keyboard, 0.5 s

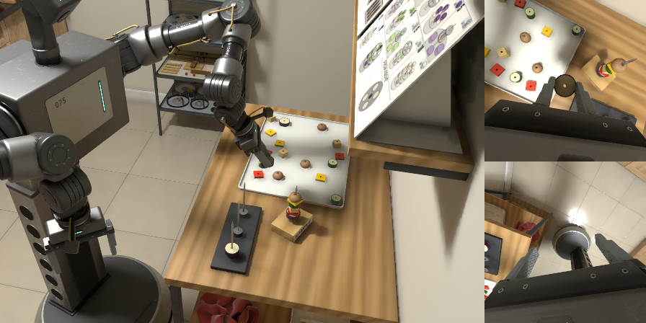R -323 830 667, 0 100 0, -89 0 -45, 110. L 98 894 1109, 55 84 0, 0 0 -100, 38. Base. Camera 1053, 2 63 77, 100 -3 0

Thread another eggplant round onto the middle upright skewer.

L> a66 r19 s95 e7 x10
